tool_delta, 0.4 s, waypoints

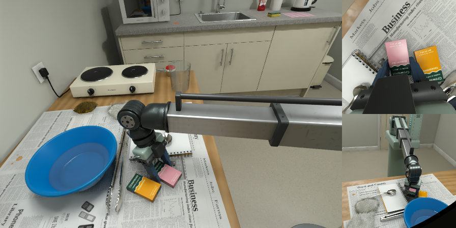R -59 500 328, 29 94 -18, -54 0 -84, 56. Camera 521, -3 63 78, 100 5 0

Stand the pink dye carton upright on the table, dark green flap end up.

R500500500500500500498
